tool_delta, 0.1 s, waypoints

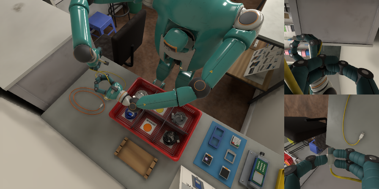R -249 636 538, -4 83 56, -34 52 -79, 11, tips 0 -16 129, 12 11 130, -12 12 131. L -236 611 396, -83 -14 55, -55 -1 -83, 0, tips 0 -1 125, 12 4 128, -12 4 128. Base. Camera 1620, -1 89 45, 100 1 0

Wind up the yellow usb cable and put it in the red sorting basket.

R437555460468469512489t500503498i500497499m500496498 L499500500500500500501t500488490i500512492m500511492 B501500500
